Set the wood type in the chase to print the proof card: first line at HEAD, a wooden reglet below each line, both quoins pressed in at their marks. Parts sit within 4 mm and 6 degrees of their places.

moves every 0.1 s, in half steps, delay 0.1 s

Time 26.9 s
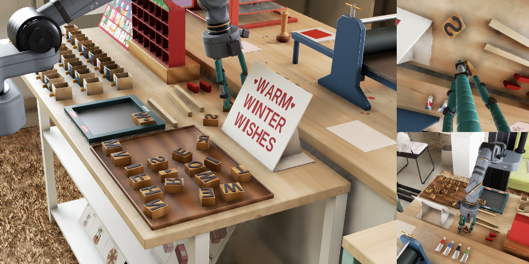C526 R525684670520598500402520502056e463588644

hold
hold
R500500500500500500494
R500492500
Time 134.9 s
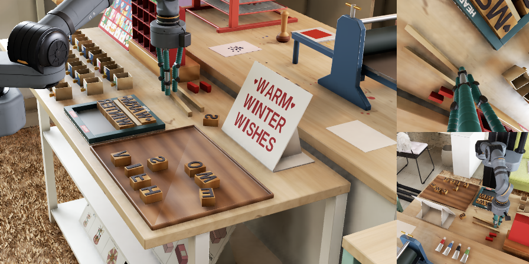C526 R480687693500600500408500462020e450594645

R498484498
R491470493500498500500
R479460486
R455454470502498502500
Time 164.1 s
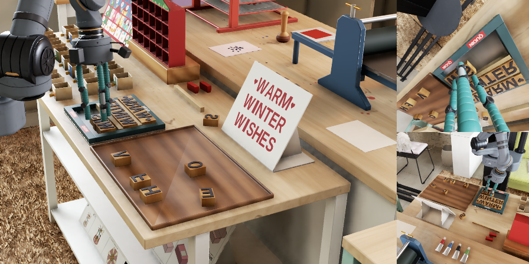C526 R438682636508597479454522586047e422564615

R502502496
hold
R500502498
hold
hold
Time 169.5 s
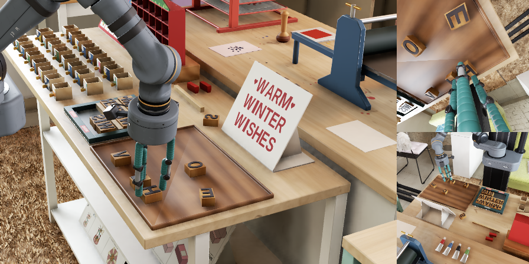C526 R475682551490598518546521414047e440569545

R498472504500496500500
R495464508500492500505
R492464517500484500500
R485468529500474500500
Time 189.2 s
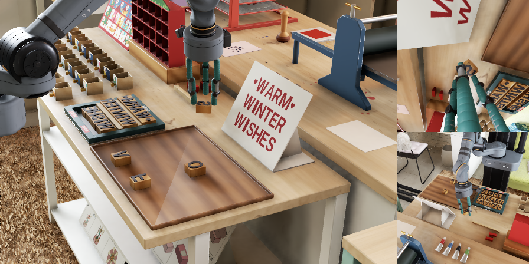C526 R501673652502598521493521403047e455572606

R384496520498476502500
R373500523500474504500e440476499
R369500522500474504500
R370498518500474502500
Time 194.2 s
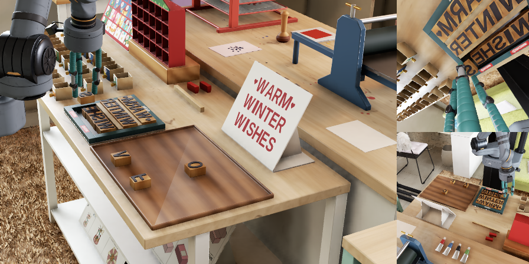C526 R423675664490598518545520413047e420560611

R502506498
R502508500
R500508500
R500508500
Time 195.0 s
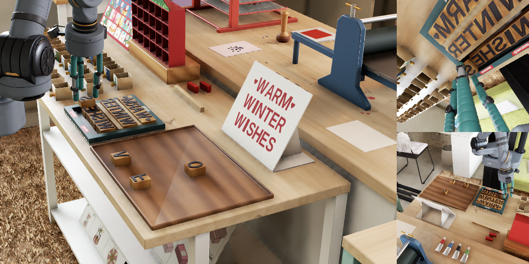C526 R423678663490598519543521412047e421561612

hold
R502500498
R500504500
R500508500
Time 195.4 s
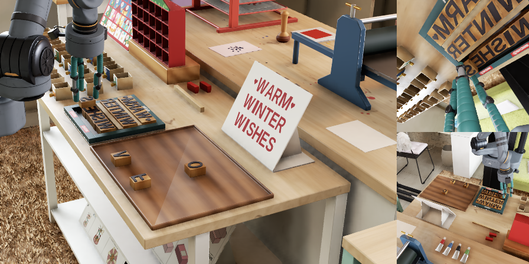C526 R423678663490598519543521412047e421562612

R500510500
R500510500
R500510502
R500510502
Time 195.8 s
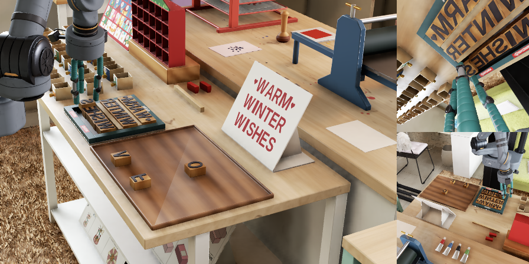C526 R423680663490598519543521412047e421563613

R500510500
R500508498
hold
R500502500
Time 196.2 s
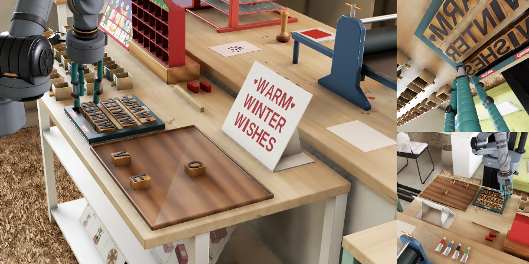C526 R423682663490598519543521412047e421564614

hold
hold
hold
R500498500500500500515
R500500500500500500507
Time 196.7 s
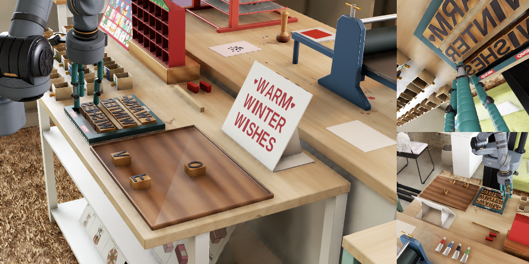C526 R423682663490598519543521412047e421564614

R500500500
hold
hold
R500498500
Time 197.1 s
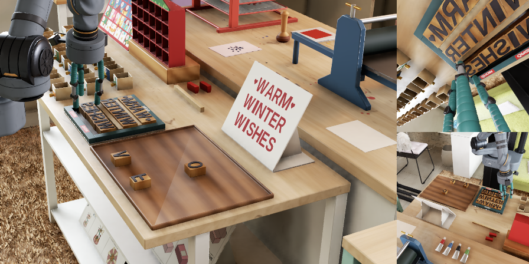C526 R423682663490598519543521412054e421564614

R500494500
R504480502500502498500
R508466505500506498478
R521450510498516500500e498484476
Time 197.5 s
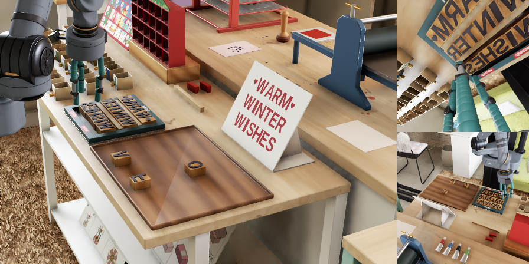C526 R424678663491598519541521411053e421561612

R534436519496524500500
R552428527494536499500
R567424536492546499500
R577424541492554499500
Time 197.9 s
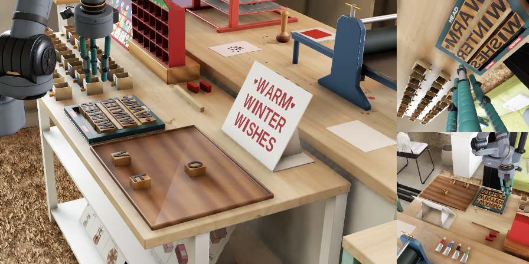C526 R437660670497599516512517402032e423558609

R582424544492558499500
R586424546492560499500
R590424546490562499500
R590426546490562501500
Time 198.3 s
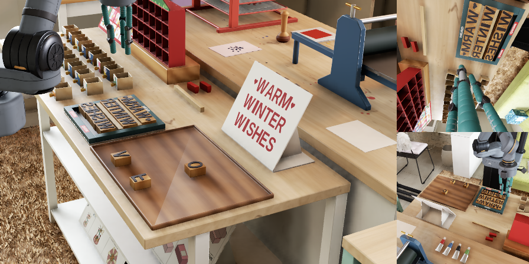C526 R456643680502599510467510406032e429559618

R588428546492562501500
R588438544492562501500
R587452542494560503500
R583478542494556503500
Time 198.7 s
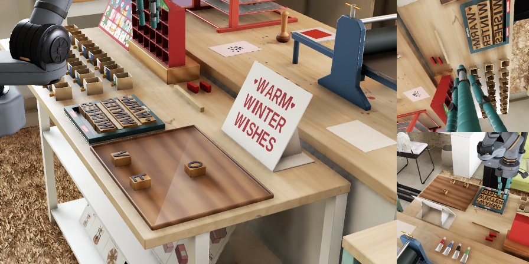C526 R473631688502600504432505427032e439565636

R575508537494550503500
R560542529496540504500
R544568522498530502500
R529586513500520500500e528546506
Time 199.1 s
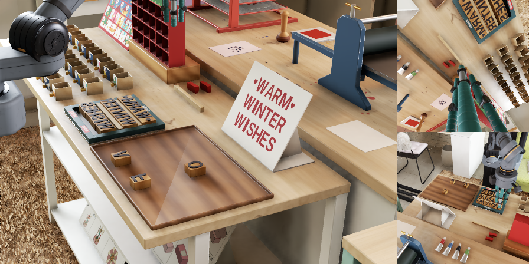C526 R486641695499600500412499453032e449578651

R515596507500510498500e519540490
R506600505
R502600504
R500596504
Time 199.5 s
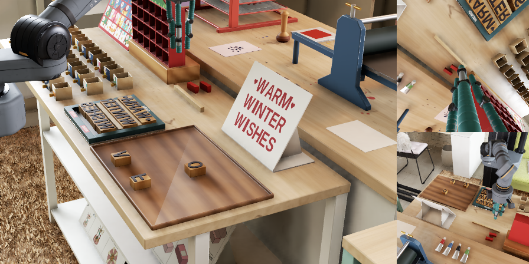C526 R488659696500600499410500456032e452587649

R500592502
R500580500
R498564500
R498548502
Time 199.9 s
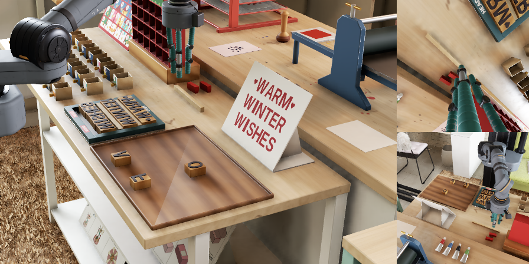C526 R488678695500600499410500456032e454594649

R500534500
R500518500
R500508500
R500504500
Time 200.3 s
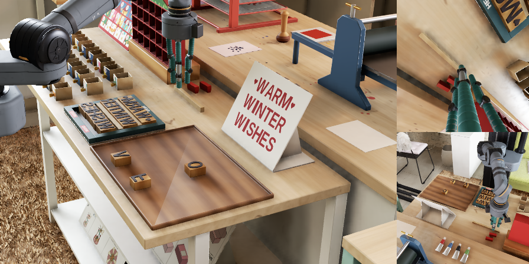C526 R488681696500600500410500456032e454596649

hold
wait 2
R500502500
R500506500
R500512500
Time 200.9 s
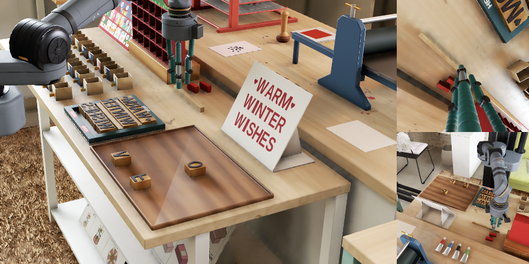C526 R488682696500600500410500455032e454597649

R500514500
R500516500
R500518500
R500514500
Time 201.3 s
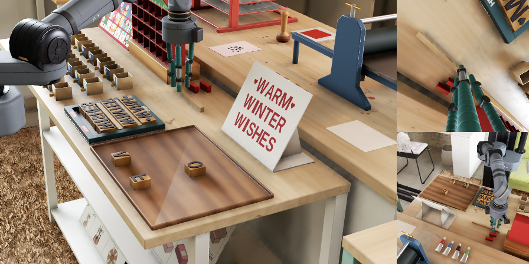C526 R488686696500600500410500455032e454599649

R500506500502500500487
hold
hold
hold
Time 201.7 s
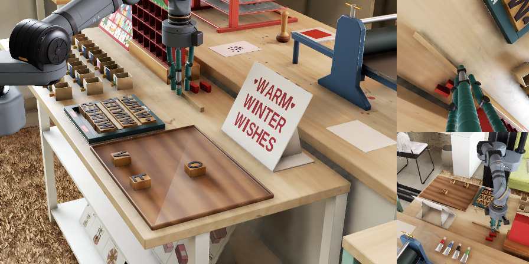C526 R488687695500600501410500456021e454599648

hold
hold
R500500500500500500490
R500492500498500500490
R498482500500500500490
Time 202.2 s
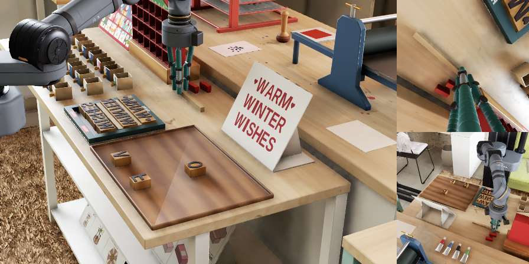C526 R488687695500600500410500456020e454599649

R494468497
R485458489
R466452477500498502500e481460470
R445454463e468454453
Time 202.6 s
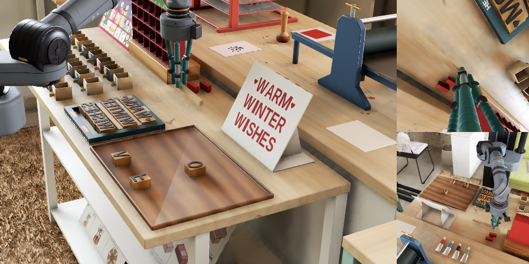C526 R485679694500600501411501455019e452592644

R423466445502500502500
R404480433504500504500
R392490426
R390496426501500506500
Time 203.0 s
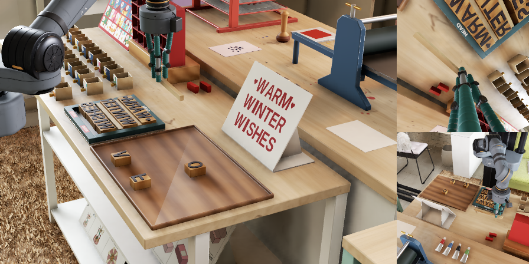C526 R468673681500600503411502455019e439580627

R388500426501500506500
R388500424501500506500
R390500424502498504500
R394500428502498504500
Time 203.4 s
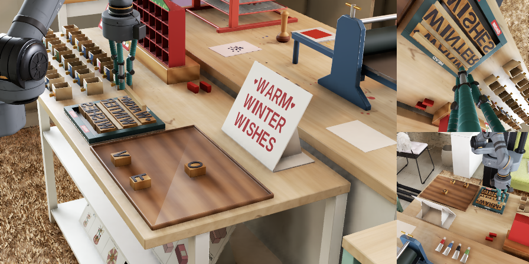C526 R444672665498600506411501454019e424569611

R405500435502500504500
R419502444502500504500
R441504461e478470478
R464506477500500504500e496478496
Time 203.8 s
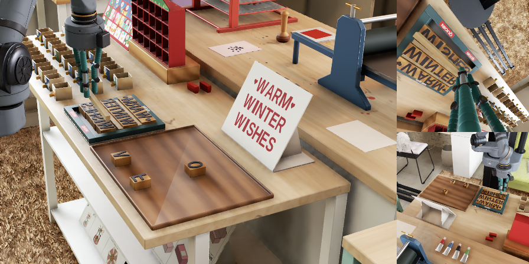C526 R423673651497600509411501454019e413561601

R487508491
R496506496
R498504498
hold
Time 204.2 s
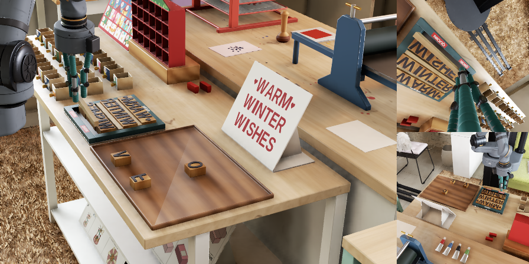C526 R421674649495600508411499454019e413561601

hold
hold
hold
R500502502
R500508502500498498500
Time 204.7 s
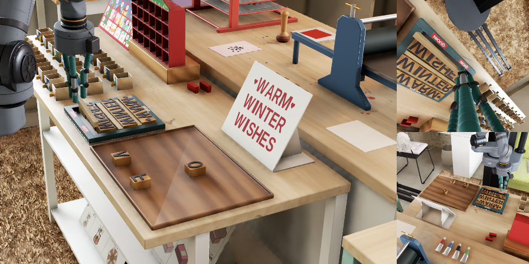C526 R421674649495600508411499454019e413561601

R500516502
R500520500e507506517
R500524500e510502519
R502524500
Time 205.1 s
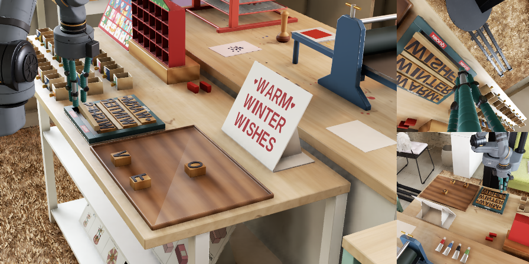C526 R421679649496600508412500453019e415562604

R502518500
R502510498
R504504500
R508502503
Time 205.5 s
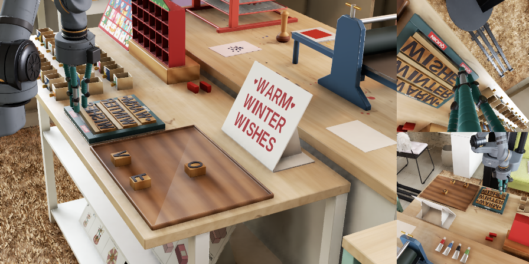C526 R421681649496600508412500453019e415563606

R510502505
R510502505
R508500505
R508500503
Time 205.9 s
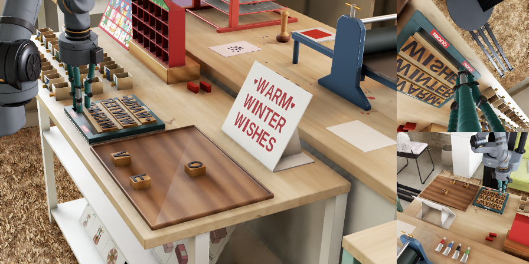C526 R423682651496600508412500453019e417564607

R506502499
R504502496
hold
hold
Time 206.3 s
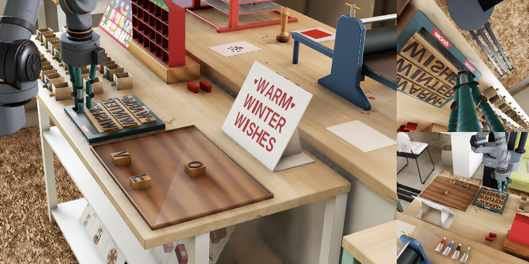C526 R424682650496600508411500454019e417564607

R500500498498498500515
R500500498500498500509
hold
hold
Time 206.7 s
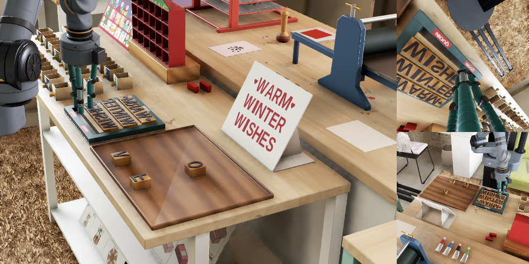C526 R424682650495600508412500453029e417564607

hold
R502494502498498500500
R506486505498496500534
R513480509500486500500
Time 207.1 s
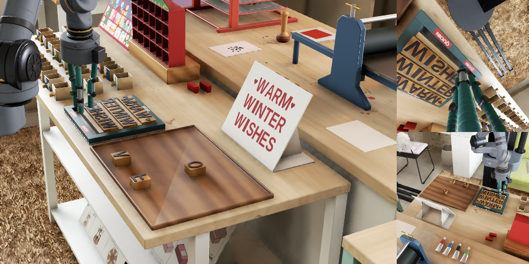C526 R425680651495600507413500451030e417563607

R523480516500474500500
R538484527498458500500
R551492539496442500500
R564498550494424499500
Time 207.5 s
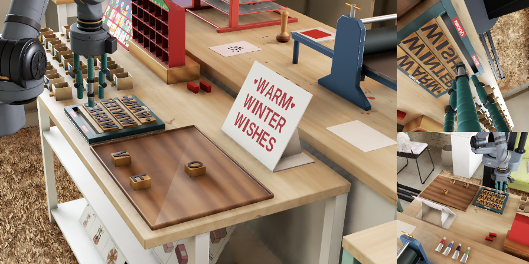C526 R432677656493600504431499427057e423564611

R573500557494412499500
R579502559494404497500
R583502560494398495500
R583502560494396495500
